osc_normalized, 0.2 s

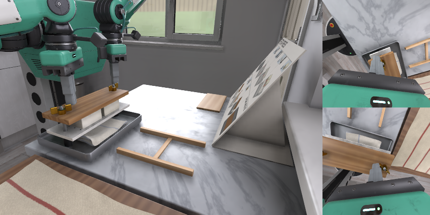R 397 -319 911, 0 0 -100, 43 -90 0, 0. L 381 -122 907, 0 -1 -100, 84 -54 0, 0. Base. Camera 794 -640 1089, -39 83 -39, 90 43 1

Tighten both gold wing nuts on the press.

[0.007, -0.010, 0.034, 0.000, 0.000, 0.000, 1.00, 0.013, -0.007, 0.043, 0.000, 0.000, 0.000, 1.00, 0.000, 0.000, 0.000]
